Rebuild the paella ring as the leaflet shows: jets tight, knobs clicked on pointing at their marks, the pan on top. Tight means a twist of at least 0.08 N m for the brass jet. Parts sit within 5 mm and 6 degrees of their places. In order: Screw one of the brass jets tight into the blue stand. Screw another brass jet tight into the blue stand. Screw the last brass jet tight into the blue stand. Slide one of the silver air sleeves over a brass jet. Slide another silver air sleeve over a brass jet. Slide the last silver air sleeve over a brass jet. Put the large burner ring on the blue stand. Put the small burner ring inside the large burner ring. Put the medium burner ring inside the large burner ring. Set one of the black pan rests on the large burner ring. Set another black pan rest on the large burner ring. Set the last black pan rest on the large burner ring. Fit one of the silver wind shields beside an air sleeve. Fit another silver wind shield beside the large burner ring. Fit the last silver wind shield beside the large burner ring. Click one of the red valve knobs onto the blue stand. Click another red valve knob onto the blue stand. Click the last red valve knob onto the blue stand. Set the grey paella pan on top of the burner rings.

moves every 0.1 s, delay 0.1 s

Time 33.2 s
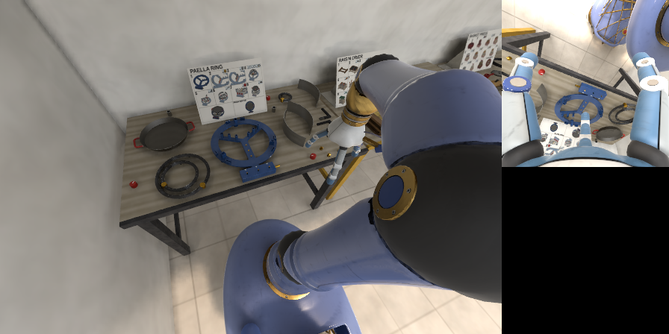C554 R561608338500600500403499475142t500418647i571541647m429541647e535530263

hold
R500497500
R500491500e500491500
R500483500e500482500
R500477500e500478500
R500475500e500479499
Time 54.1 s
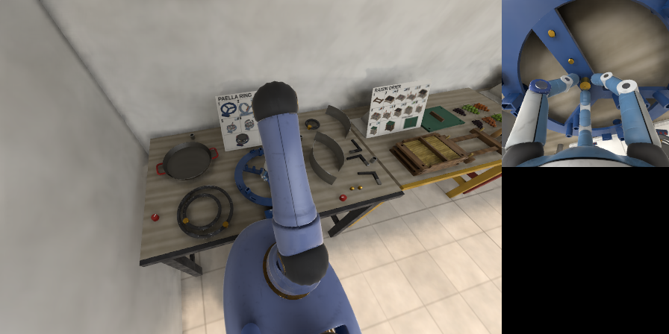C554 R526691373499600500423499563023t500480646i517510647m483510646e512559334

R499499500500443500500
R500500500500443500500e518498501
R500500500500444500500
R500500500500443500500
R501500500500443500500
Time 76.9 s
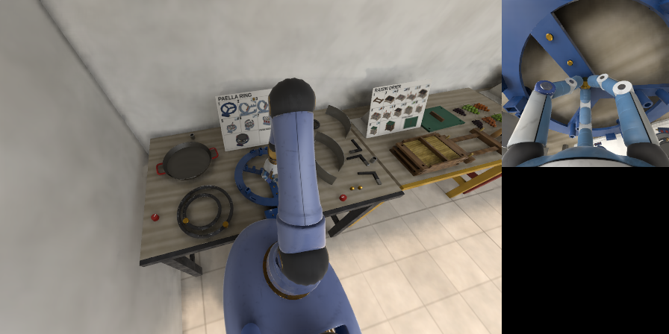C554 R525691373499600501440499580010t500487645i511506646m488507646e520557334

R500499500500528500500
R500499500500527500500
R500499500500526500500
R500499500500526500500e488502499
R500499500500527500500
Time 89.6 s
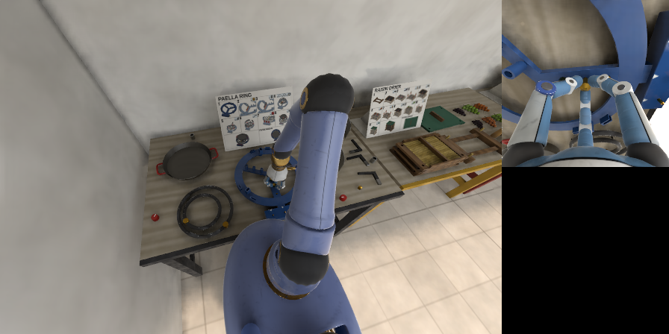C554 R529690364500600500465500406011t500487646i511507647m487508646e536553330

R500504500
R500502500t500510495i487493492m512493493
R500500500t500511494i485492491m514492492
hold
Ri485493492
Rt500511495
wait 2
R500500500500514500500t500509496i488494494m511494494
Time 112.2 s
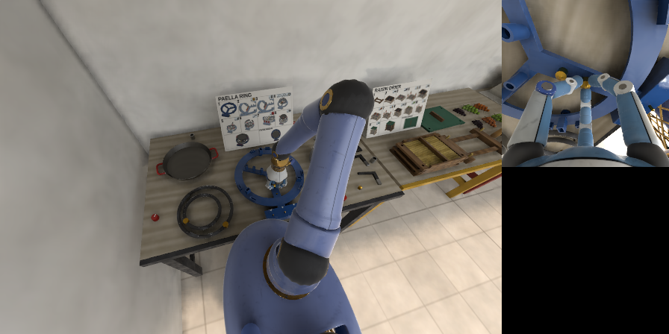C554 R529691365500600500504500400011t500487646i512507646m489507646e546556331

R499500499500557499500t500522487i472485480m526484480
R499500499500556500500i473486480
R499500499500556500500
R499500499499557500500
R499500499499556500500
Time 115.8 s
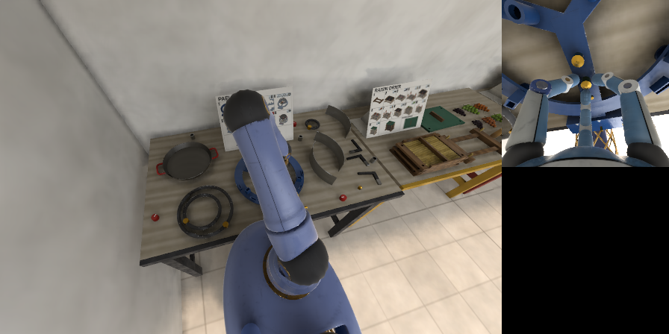C554 R528691365500600500590500457023t500480646i517510647m484510646e499560330

R501499500500451500500e514494501
R500499500500448500500
R500500500500447500500
R500499500500448500500
R500499500500447500500
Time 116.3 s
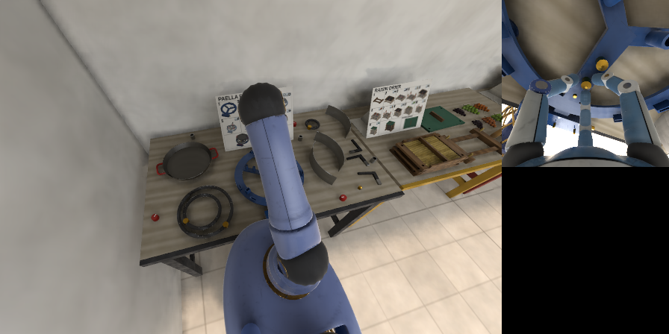C554 R527691364500600500592500539024t500480647i517510647m483510646e507557330

R500500500500447500500
R501500500499448500500
R500500500499448500500
R500500500500447501500
R500499500500448501500
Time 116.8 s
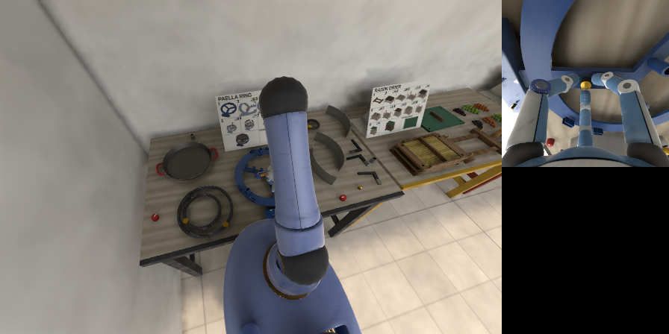C554 R527691363500600500514500599024t500480647i517510647m483510646e517555331

R500499500500448500500
R500500500500448500500
R500501500500448500500
R501500500500448500500
R500500499500447500500
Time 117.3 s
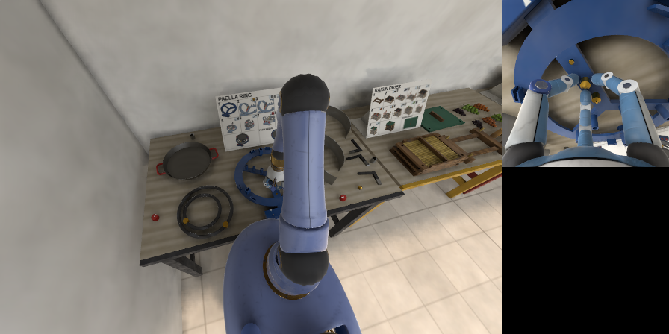C554 R528691363500600500424500564024t500480647i517510647m483510646e526554331

R500500499500447500500
R500500500500449500500t500503500i497499500m502499500e511501500
R500499500500457500500t500505500i495497500m504498500
R500499500500467500500t500505500
R500500500500482500500t500505500i495497500m504497500
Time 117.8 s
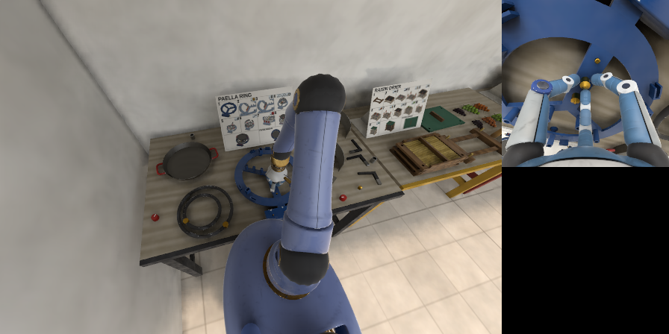C554 R529691363500600500404500474019t500483647i515509647m484509646e534554331

Rt500500499i495497500m504497500
Rt500501499i498499499m501499499
Rt500510495i488493492m511494493
R500500500500502500500t500519490i478488484m521488485
R500500500500514500500t500524486i472484478m527485480
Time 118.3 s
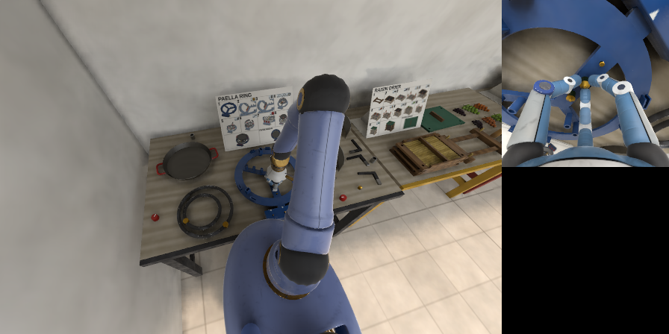C554 R529691363500600500409500458013t500485646i512507647m487507646e535554331

R500499500500527500500i473485479
R499499500500540500500
R499499500500549500500
R500498500500552500500m525484481
R500499500500551500500
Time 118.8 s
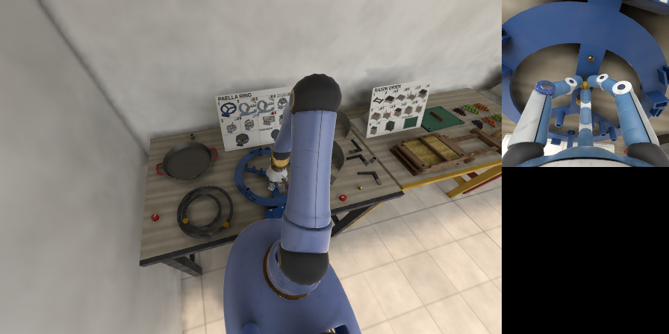C554 R528691363500600500403500526010t500487646i511506646m488508645e528554331

R500499500500547500500
R500499500500541500500
R500499500500534500500
R500499500500529500500
R500499500500526500500
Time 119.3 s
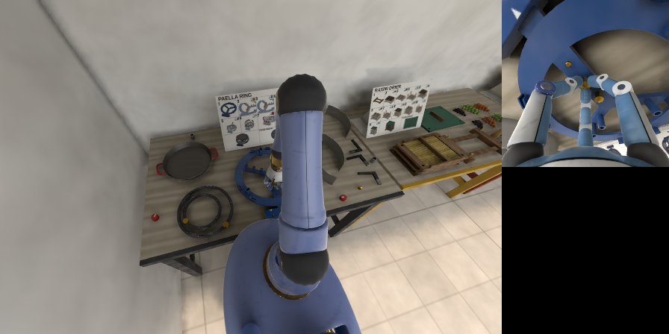C554 R528691363500600500446500584010t500487646i511506646m488508645e523554331

R501499500500526500500
R501499500500526500500
R500499500500525500500
R501499500500526500500
R501499500500526500500
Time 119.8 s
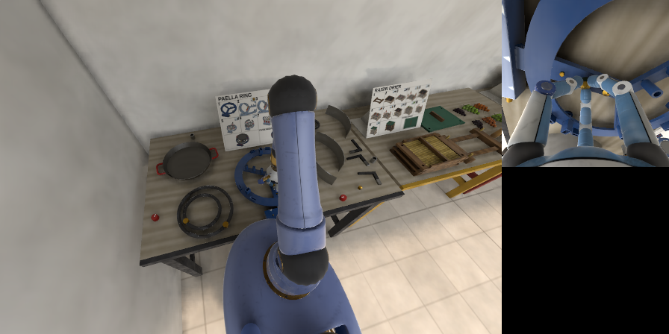C554 R527691363500600500499500600010t500487646i511506646m488508645e518555331

R501499500500526500500
R501499500500526500500
R501499500500526500500e487502499
R501499500500526499500
R501499500500526499500
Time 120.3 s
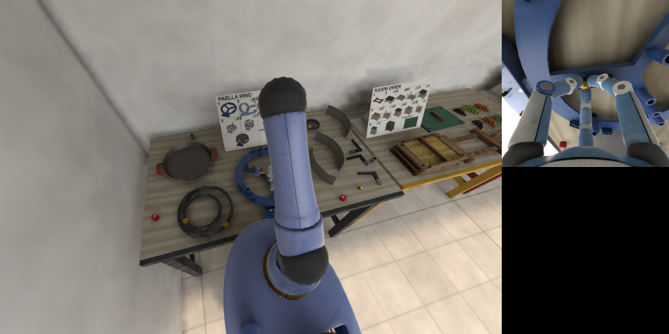C554 R527691364499600500544500590010t500487646i511506646m489508645e514556331

R501499499500526500500t500521488i472487479m524482481
R501499499500526500500
R501499499500526500500
R500499500500526500500i470489479m522481482
R500498500500526500500
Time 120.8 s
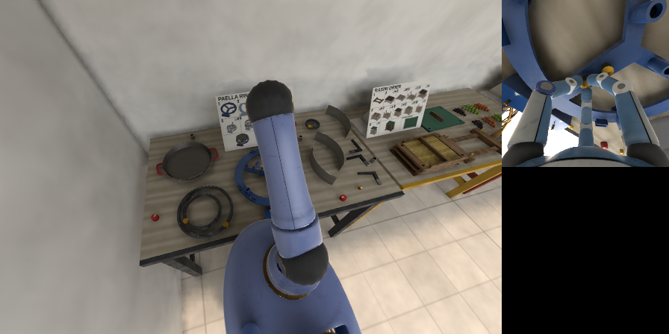C554 R527691364500600500582500557010t500487646i513504646m490509645e509557330

R500498500500526499500
R501499500500525499500t500522487i469491478m520479482
R501499500501519500500
R501498500500512500500t501522487i468493479m517476483
R500500500500499500500
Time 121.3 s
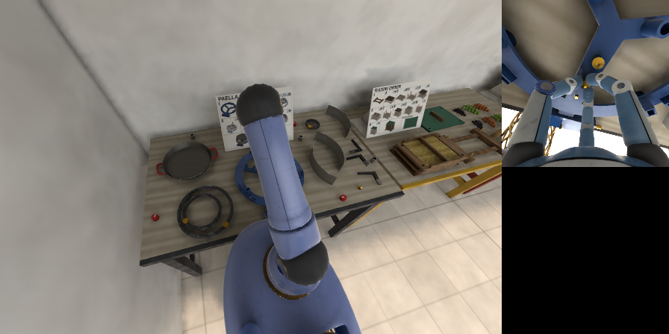C554 R528691365500600500599500513010t500487646i513502646m492510645e504559330

Rt501522487i467494479
Rt501522487m517475482
hold
Rt501522487i467495479m517474482
R500500500500501500500
R500499500500506500500t501522487m516473482
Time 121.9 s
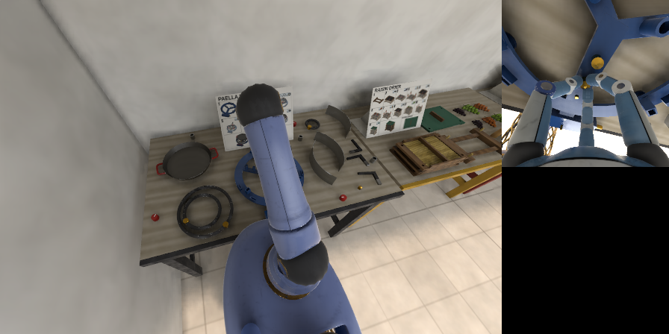C554 R528691365500600500599500516010t500487646i513503646m491510645e504558330

R500499500500513500500
R500499500500518500500t501522487i467496479m516472481
R500499499500519500500t501520488i470494480m518475481
R500499499500513500500t501509495i486499493m510489493
Rt500499500i501501500m500499500
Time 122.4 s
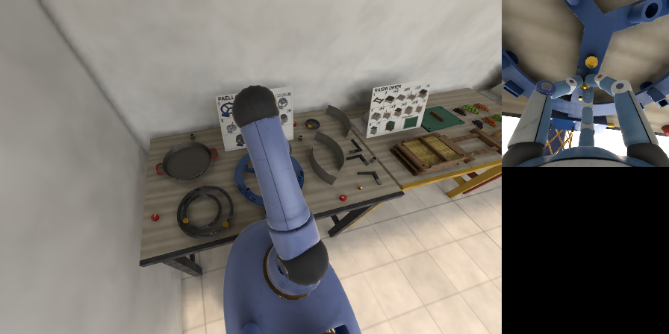C554 R528691365500600500600500492010t500487646i512501645m491511645e502559330

Ri501502500m498499500
R500500499500501500500t500498500i501503500m497499500
R500500499t500498500i501503500m497499500
Rt500497500i502503500m497500500
Rt500497500i502503500m497501500
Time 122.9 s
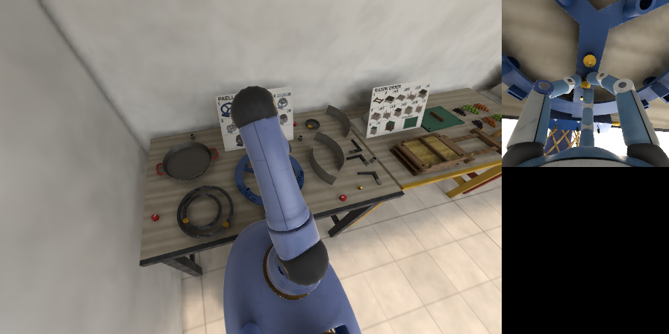C554 R528691365500600500599500488016t500484646i515503646m489512646e501559330

Rt500499500m498501500
Rt500499500i501503500m498500500
Ri501503500m497498500
Ri500503501m497498501
Rt500499501
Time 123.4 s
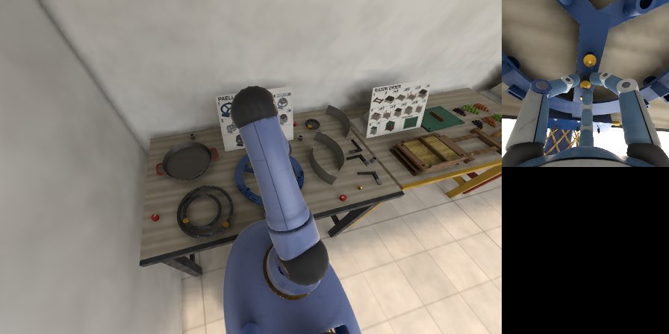C554 R528691365500600500599500488021t500481646i517507646m486512646e501559330

Ri500502501
Rt500499500i500501500m499499500
hold
R501497500500499500500
R503492500500498500500
R512488497500494500500
R525486493500487500500t500499500i501501500m499501500
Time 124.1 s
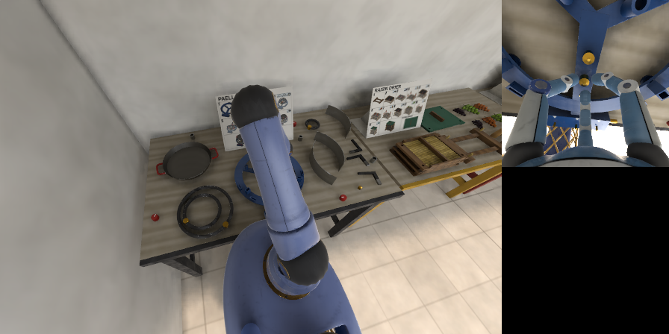C554 R529689365500600500600500490024t500480646i517510647m483510646e502558329

R541488489500479500500t500497500i503502500m497502500
R554493486500472500500
R561498484500468500500
R563501484500467499500
R561502488500467499500
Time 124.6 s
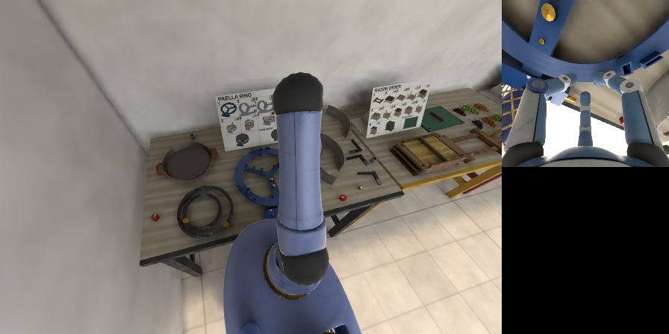C554 R555685357500600501593500538030t500477647i520511647m480512646e522552329

R560501493500467500500
R561500497499467500500
R560498499500467499500e537510500
R560499502500467499500
R560501506500467499500
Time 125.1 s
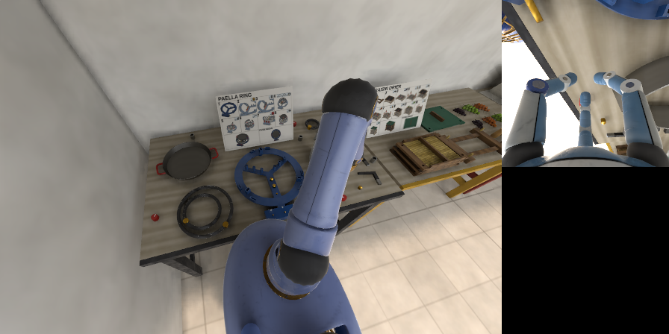C554 R589685354499600500552500586030t500477647i520512647m480512646e548555329

R562501510500466499500
R561499514501467500500
R557500515501469500500
R553504516501471499500
R543509513501477499500
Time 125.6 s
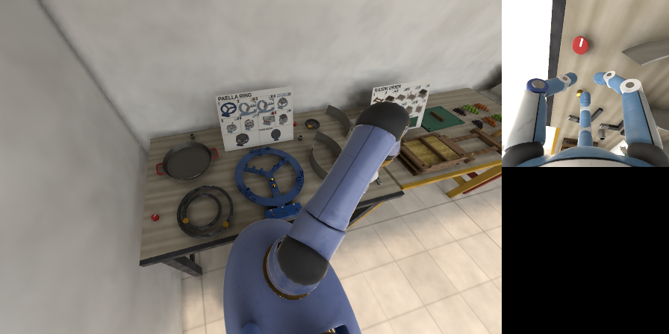C554 R625685361499600500486500599030t500477647i520512647m480512646e574570328

R533512510501482499500
R521511507501488499500
R511508505501494499500
R504505503
hold
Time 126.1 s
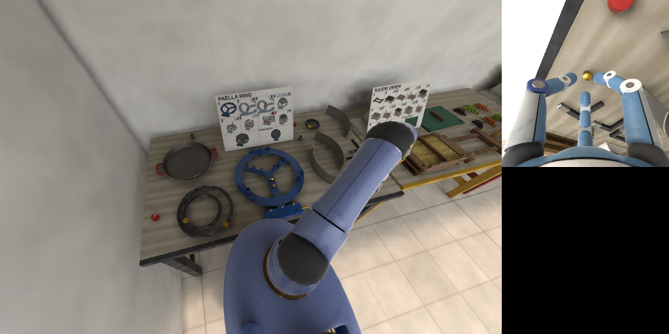C554 R636690364499600500467500594030t500477647i520512647m480512647e582580328

hold
hold
R499504501500499500500
R499508502
R500513502
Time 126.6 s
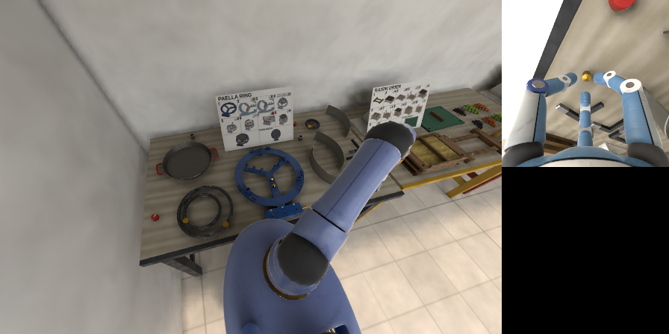C554 R636692364499600500466500594030t500477647i520512647m480512647e582581328

R500516501
R500515500
R500510501
hold
R500501500
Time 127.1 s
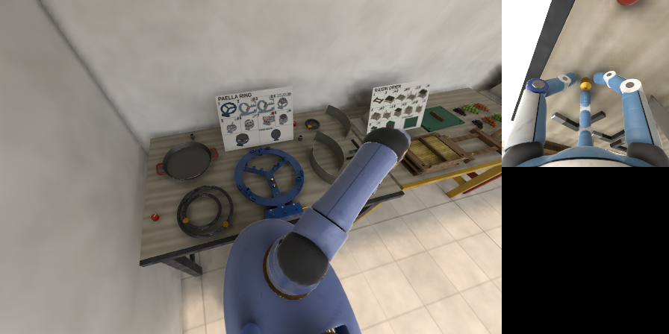C554 R636698365499600500466500594030t500477647i520511646m480512646e583586330

Rt500503500i498499500m502499500
Rt500505500i496498500m504498500
hold
Rt500505500i496498500m504498500
Rt500505500i496498500m504498500
Rt500505500i496498500m504498500
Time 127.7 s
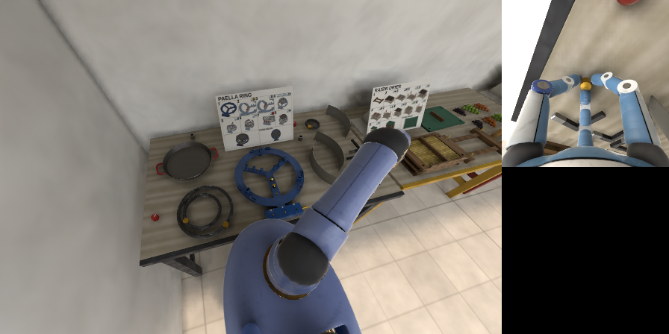C554 R636698365500600500466500594020t500483647i516509647m484509646e583586330

Rt500505500i496498500m504497500
Rt500505500i496497500m504497500
Rt500501499i498499499m501499499
Rt500506497i492495496m507496496
Rt500510494i486492492m513493492
Rt500513493i484490490m516491490
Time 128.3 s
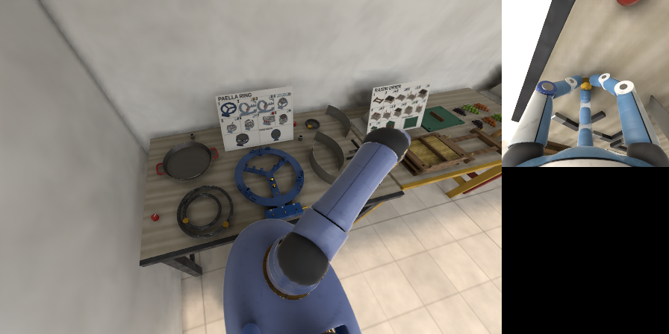C554 R636698365499600500466500594013t500487647i513508647m487507646e583586330

hold
hold
R498495500500498500500
R494488499500495500500
R484480498500488500500
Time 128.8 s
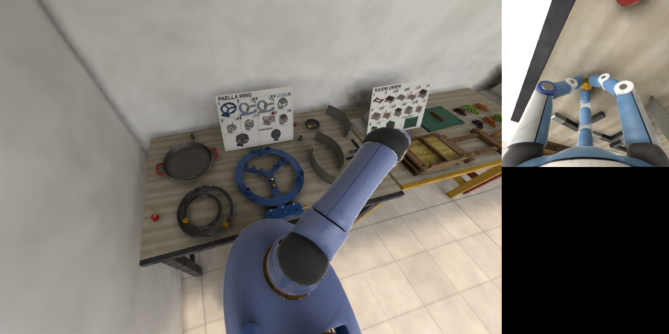C554 R635698365499600500465500594011t500488646i513507646m488507646e583585329

R474474497500481500500
R461473495500473500500
R450476495500466500500
R445481495499462500500e474464490
R444485495499460501500e475469491
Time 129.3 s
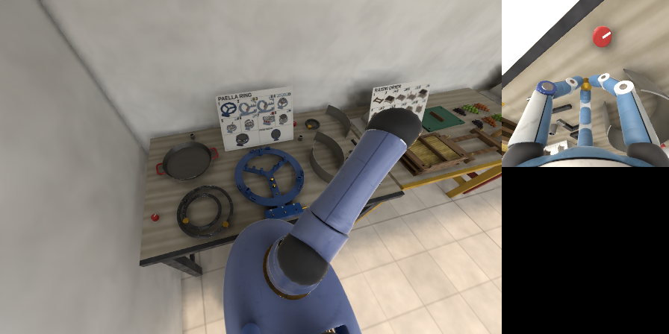C554 R616684362500600501425500566011t500488646i513507646m488507646e571562324

R443489495499460501500e478474489
R442493494499461501500e479478489
R440497493499461501500
R438500493499460500500
R438503492499460500500
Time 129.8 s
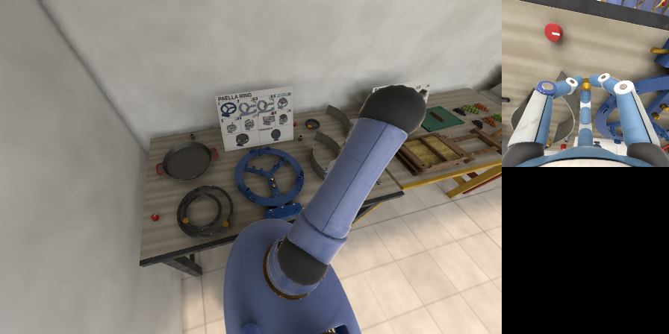C554 R584680359500600500400500496011t500488646i513507646m488507646e558550319

R439505492499461501500
R439505493500461501500
R438506494500462501500
R442507495499465501500
R448509497499467500500
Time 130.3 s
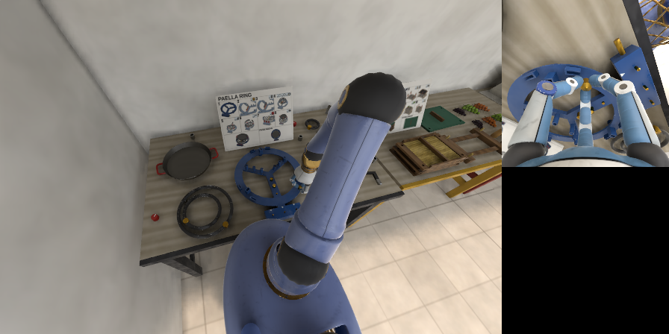C554 R550683356500600500430500428011t500488646i513507646m488507646e546547321

R459510497500473500500
R468511496500480501500
R479508496500487501500i484491490m514492492
R489505498500493501500
R496502499
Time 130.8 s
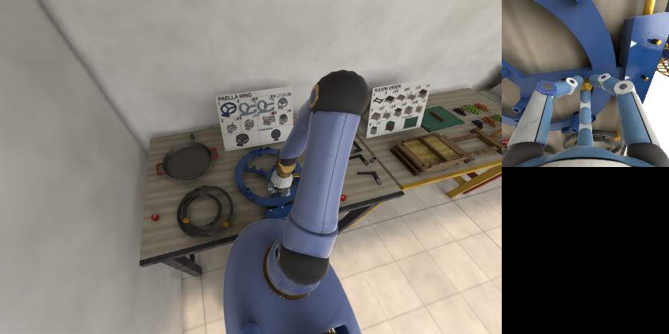C554 R533688354501600500463500407011t500488646i513507646m488507646e539549325

hold
R500500500
hold
hold
R501501501
R501503502
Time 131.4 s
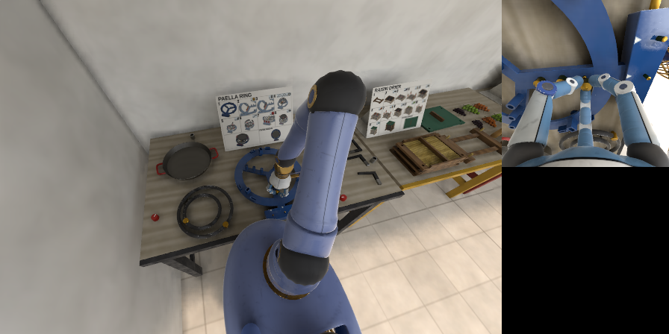C554 R531689354500600500465500406011t500488646i513507646m488507646e539550326

R500504502
R500505501
R500505500
hold
hold
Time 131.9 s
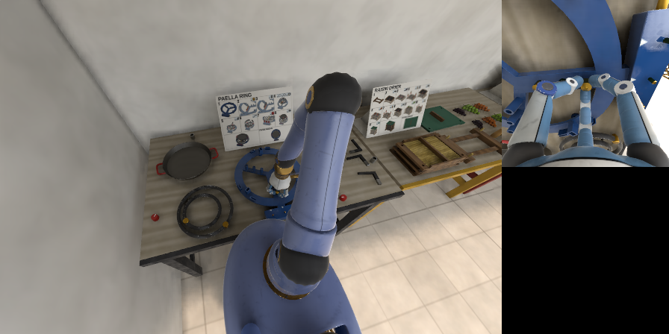C554 R532691355500600499465500406011t500488646i513507646m488507646e538552328

hold
R500500500500514500500
R500500499500530500500
R500500499500543500500
R500500499500552500500
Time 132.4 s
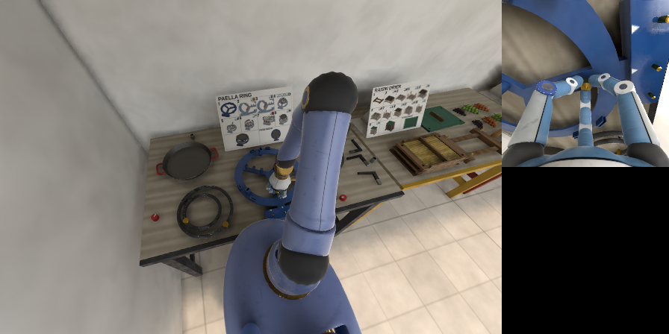C554 R532691354500600500438500421011t500487646i513507646m488507646e537552328

R501500499500555500500e483499501
R501500499500556500500
R500500499500556500500
R500500499500556500500
R500500499500556500500
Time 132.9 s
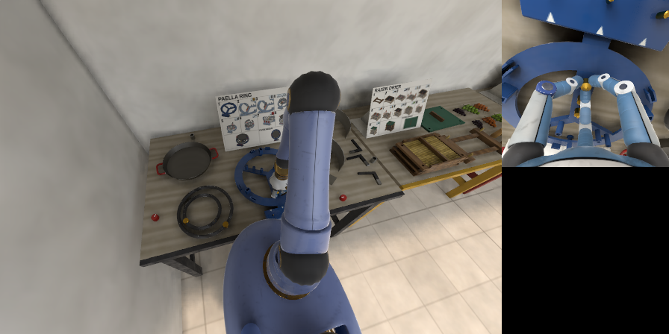C554 R531691353500600500401500516011t500488646i513507646m488507646e529551328

R500500499500555500500
R499500499500555500500
R499500499500556500500
R499500499500555500500
R499500499500555500500e481503500
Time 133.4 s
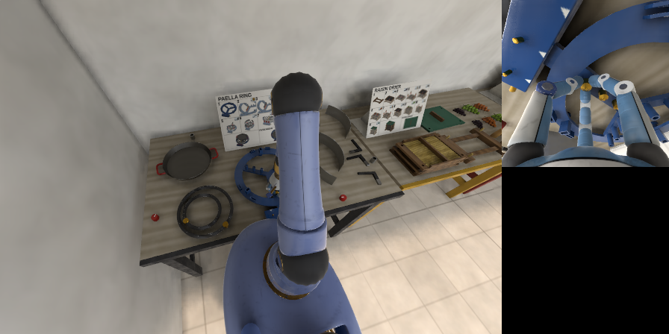C554 R530691353500600501469499595011t500488646i513507646m488507646e521552328

R499500499500555501500
R499500500500556500500
R499500500500556500500
R499500500500556500500e477506499
R500500500500556500500
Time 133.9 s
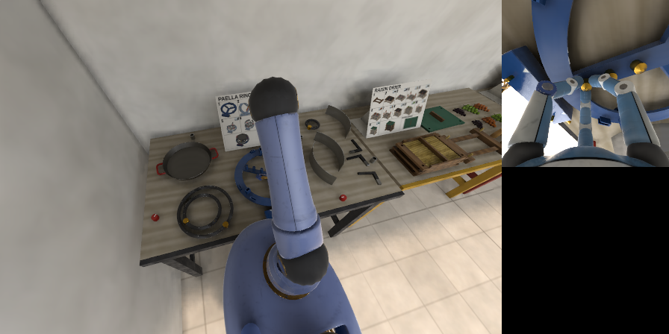C554 R530692354500600500569500573011t500488646i513507646m488507646e511554328

R500500500500556500500
R500500500500555500500
R500500500500556499500
R500500500500556499500
R500500500501554500500i483492491e481510498
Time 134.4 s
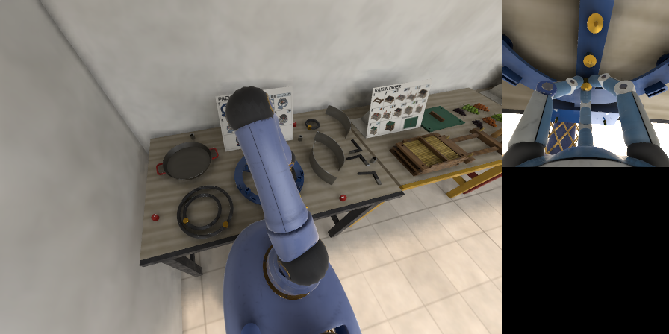C554 R530691355501600500593499464011t500488646i513507646m488507646e497559328

R501500500500547500500
R501500500500536500500t500509495i487494493m510493494
R501500499500519500500t500503499i496498498m504498498
R501499499500503500500t500499500i501500500m500501500
R501499499500486499500i501501500m499501500
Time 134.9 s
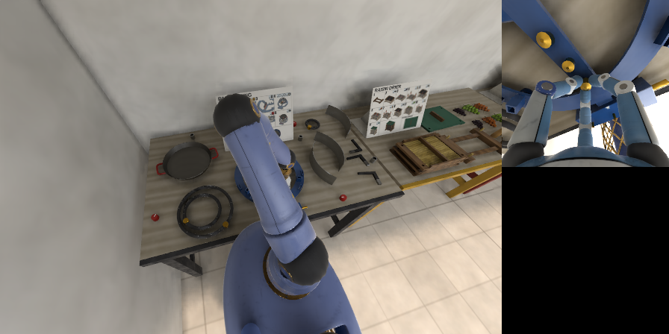C554 R531691355500600500561500421013t500486647i514507646m488507646e493562327

R501500499500471499500t500499499i501501500m499502500
R501500500500456500500t500499499i502501500m498502500
R501499500500446500500t500498499i503502500m497502500
R500499500500443500500i501501500m498501500
R500499500499443500500e515493501
